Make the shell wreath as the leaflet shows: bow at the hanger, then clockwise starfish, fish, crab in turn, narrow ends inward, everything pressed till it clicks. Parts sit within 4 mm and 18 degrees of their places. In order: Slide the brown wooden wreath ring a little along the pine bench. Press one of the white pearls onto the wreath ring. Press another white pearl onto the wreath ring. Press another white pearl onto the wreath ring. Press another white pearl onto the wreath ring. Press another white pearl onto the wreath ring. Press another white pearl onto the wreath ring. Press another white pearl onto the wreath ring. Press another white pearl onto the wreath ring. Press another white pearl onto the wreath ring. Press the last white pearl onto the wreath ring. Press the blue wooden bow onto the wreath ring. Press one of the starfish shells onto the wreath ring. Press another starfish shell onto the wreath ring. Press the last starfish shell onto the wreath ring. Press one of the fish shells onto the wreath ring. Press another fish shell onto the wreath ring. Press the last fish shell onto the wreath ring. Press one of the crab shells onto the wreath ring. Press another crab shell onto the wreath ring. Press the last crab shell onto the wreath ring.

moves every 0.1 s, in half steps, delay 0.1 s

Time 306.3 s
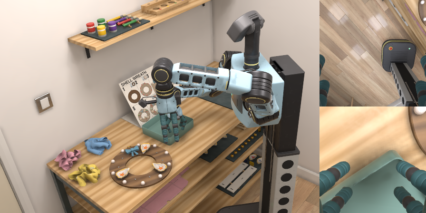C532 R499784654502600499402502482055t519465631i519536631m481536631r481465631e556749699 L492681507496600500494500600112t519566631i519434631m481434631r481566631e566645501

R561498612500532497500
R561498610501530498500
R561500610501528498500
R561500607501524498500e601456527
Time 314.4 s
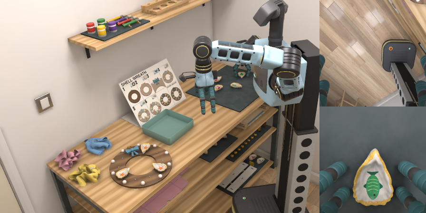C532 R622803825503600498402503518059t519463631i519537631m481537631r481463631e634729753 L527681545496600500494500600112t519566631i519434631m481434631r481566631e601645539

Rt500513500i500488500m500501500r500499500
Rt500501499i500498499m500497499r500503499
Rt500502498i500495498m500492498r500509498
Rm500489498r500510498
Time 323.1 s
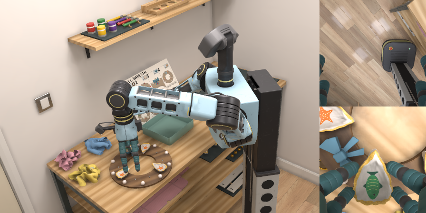C532 R431786621501600503492503400031t519476630i519524630m481531631r481468631e497740656 L460682474496600500493500600112t519566631i519434631m481434631r481566631e535645469

hold
hold
hold
hold
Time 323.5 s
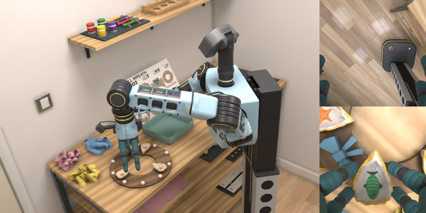C532 R431785622501600503492503400031t519476630i519524630m481531631r481468631e497740655 L461681475496600500493500600112t519566631i519434631m481434631r481566631e535645469

hold
hold
hold
hold
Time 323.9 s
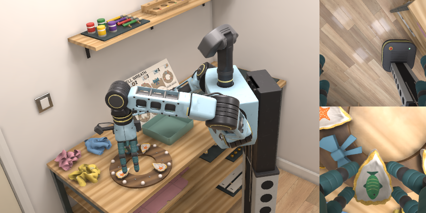C532 R431785621501600503492503400031t519476630i519524630m481531631r481468631e497740655 L460681475496600500493500600112t519566631i519434631m481434631r481566631e535645469

hold
hold
R500498497
R490498484500496500500
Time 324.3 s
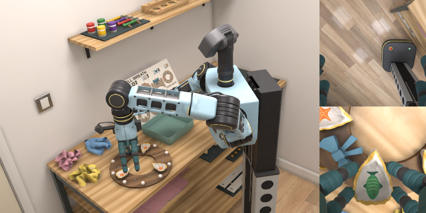C532 R431785622501600503492503400031t519476630i519524630m481531631r481468631e497740655 L460681475496600500493500600112t519566631i519434631m481434631r481566631e535645469

R478498470500492500500
R465498454500486500500
R459500446500482500500
R456510444500482500500
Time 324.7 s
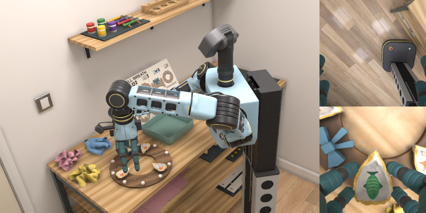C532 R426786616502600503497503400031t519476630i519524630m481531631r481468631e494739651 L460681475496600500493500600112t519566631i519434631m481434631r481566631e535645469

R462524449500482500500
R472540462499484502500
R485548477500486503500
R495540491
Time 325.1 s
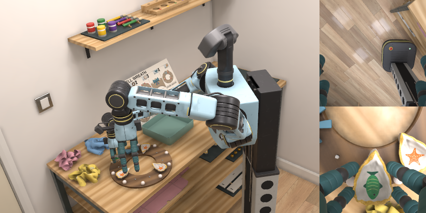C532 R419791608502600503508503400031t519477630i519524630m481531631r481468631e487735639 L460681475496600500493500600112t519566631i519434631m481434631r481566631e535645469

R500528497
hold
hold
hold
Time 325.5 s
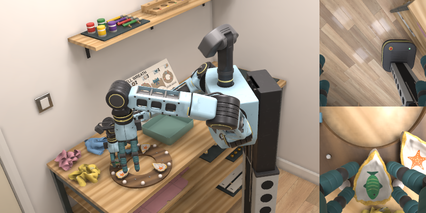C532 R419795607501600503510503401031t519477630i519524630m481531631r481468631e487736638 L460681475496600500493500600112t519566631i519434631m481434631r481566631e535645469

hold
Rt500504499i500494499m500487498r500513498
R503502503t500509497i500487496m500479495r500521495
R505506504t500511496i500483494m500475493r500525493
R505510504i500483494
R503512503t500508498i500487496m500478494r500522495
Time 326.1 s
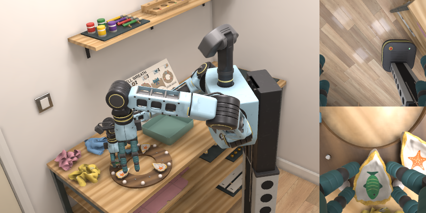C532 R419795607501600503510503401029t519478630i519523630m481531631r481468631e487736638 L460681475496600500493500600112t519566631i519434631m481434631r481566631e535645469

R502512501t500505498i500490497m500482495r500518496
R503512500
R502512501
R503512503t500506499
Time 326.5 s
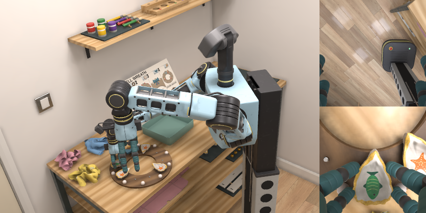C532 R419798607501600503510503401029t519477629i519522630m481531631r481468631e488737638 L460681475496600500493500600112t519566631i519434631m481434631r481566631e535645469

R503512503
R503512503
R502510501
R502508501
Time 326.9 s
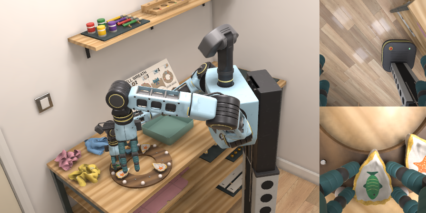C532 R419800607501600503510503401029t519477630i519522630m481531631r481468631e488737637 L460681475496600500493500600112t519566631i519434631m481434631r481566631e535645469

R503508500
R503508500t499507498m501481495r501520495
R503510500t499508497i501487496m501479494r501522494
R502500501t499511497i501484495m501476493r501526493
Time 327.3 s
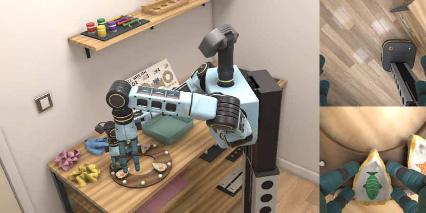C532 R419801608501600503510503401029t519477630i519522630m481530631r481468631e488737637 L461681475496600500493500600112t519566631i519434631m481434631r481566631e535645469

Rm501477493r501526493
Rt500511497i501485495m501477493
Ri501485495m501477493
hold
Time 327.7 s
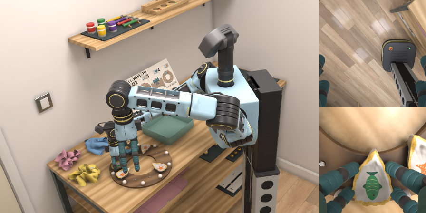C532 R419801608501600503510503401028t519477630i519522630m481530630r481468631e488737637 L460681475496600500493500600112t519566631i519434631m481434631r481566631e535645469

hold
R503498500t500509497i501487496m501480495r501522495
Rt500504499i500495499m500491499r500509499
R503496500t500499500i500501500m500501500r500499500
R503494500t500497500i500503500m500503500r500497500
R503488500t500496500i500505500m500505500r500496500
R503478500t500490501i500512500m500508500r500493500
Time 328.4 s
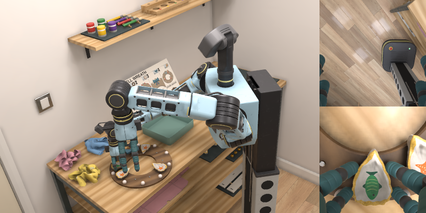C532 R419801608501600503510503401032t519475630i519523630m481532631r481466631e488737637 L460681475496600500493500600112t519566631i519434631m481434631r481566631e535645469

R502460501t500489501i500511501m500505500
R502446504t500492501m500501500r500498500
R502456504t500497500r500503500
R502474504
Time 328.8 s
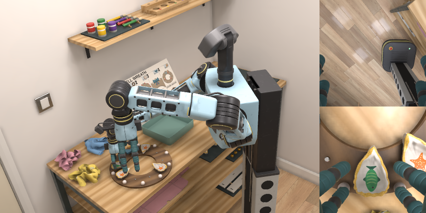C532 R419794608501600503510503401054t519464631i519534631m481537631r481460631e488736639 L460681475496600500493500600112t519566631i519434631m481434631r481566631e535645469

Rr500504500
hold
hold
hold
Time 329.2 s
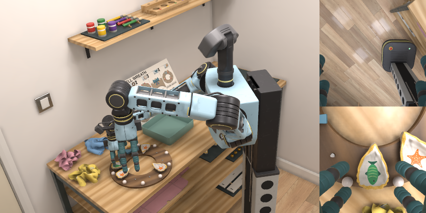C532 R419792608501600503510503401055t519464631i519535631m481536631r481464631e487736639 L460681475496600500493500600112t519566631i519434631m481434631r481566631e535645469

Re503508484
R503498500e507516472
Re511522460
Re513522459
hold
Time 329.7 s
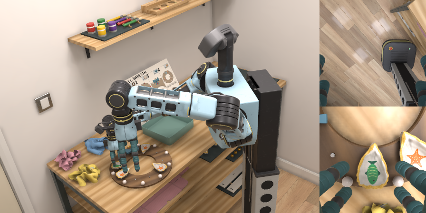C532 R419792608501600503510503401055t519464631i519535631m481536631r481464631e489738636 L460681475496600500493500600112t519566631i519434631m481434631r481566631e535645469

R503502503
hold
R503500503500500500500
hold
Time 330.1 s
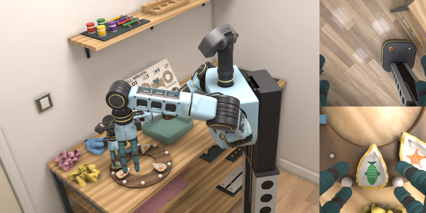C532 R419792608501600503510503401055t519464631i519535631m481536631r481464631e490740633 L460681475496600500493500600112t519566631i519434631m481434631r481566631e535645469

hold
R508480509500502500500
R519462521500506500500e512512514
R540454543500510500500
R561462565500512500500
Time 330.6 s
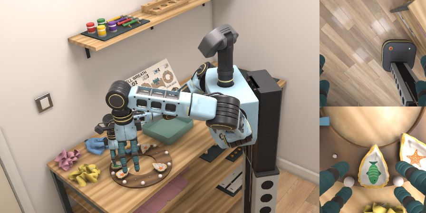C532 R421789609501600503508503400055t519464631i519535631m481536631r481464631e492742636 L460681475496600500493500600112t519566631i519434631m481434631r481566631e535645469

R580476585500514500500
R591488597500514497500
R598496602500514497500
R599498600500514497500e586516595
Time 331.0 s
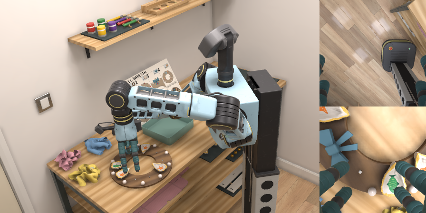C532 R434785623501600502500502400055t519464631i519535631m481536631r481464631e505750649 L460681475496600500493500600112t519566631i519434631m481434631r481566631e535645469

R599500600501514498500e585494615
R599500600501514498500e586468629
R599500600500512497500e589444636
R601498602500514497500e592422631
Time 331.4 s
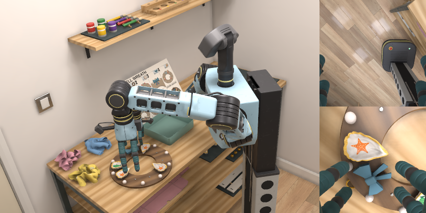C532 R450785640500600503491503400055t519464631i519535631m481536631r481464631e520747670 L460681475496600500493500600112t519566631i519434631m481434631r481566631e535645469

R599498600498514496500e597418612
R599498600500514497500e604426584
R597498599500512497500e611442556
R599500597500512497500e615460529
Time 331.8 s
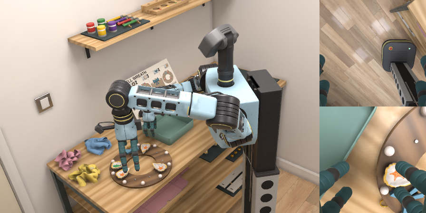C532 R467785657501600502483502401055t519464631i519535631m481536631r481464631e539734686 L460681475496600500493500600112t519566631i519434631m481434631r481566631e535645469

R597498599500514497500e619478506
R597498599501514498500
R599498600503514497500
R599500600503514497500e605502462
